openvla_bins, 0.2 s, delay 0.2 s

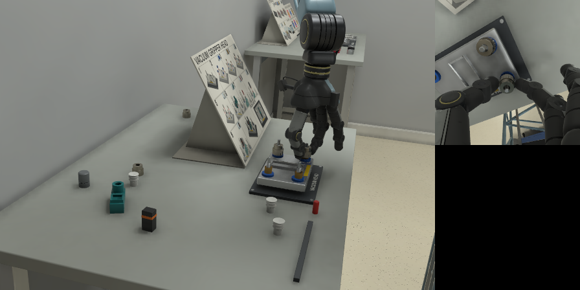R 217 7 1201, -6 93 36, 72 -21 66, 26, tips 0 -26 175, 30 95 176, 0 23 177, -30 94 176. Base. Camera 488, 5 -93 -35

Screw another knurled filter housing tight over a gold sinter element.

128 128 128 131 60 104 41 128 128 128 128 128 128 128 128 128 128 128 128 128 128 128
